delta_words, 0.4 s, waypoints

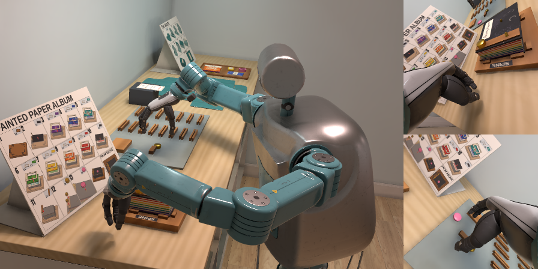R -96 607 1607, 0 100 0, -100 0 2, 77, tips 15 1 125, 24 93 126, 7 93 125. L -156 669 1107, 0 100 0, 51 1 -86, 10, tips 15 -34 125, 21 -59 125, 4 -59 125. Base. Camera 717, 3 35 93, 100 -9 0

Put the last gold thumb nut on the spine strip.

R left 1 down 27 away 79 cw 15 open 10t500495500i500505500m500506500 L right 0 open 1t500501500i500500500m500500500
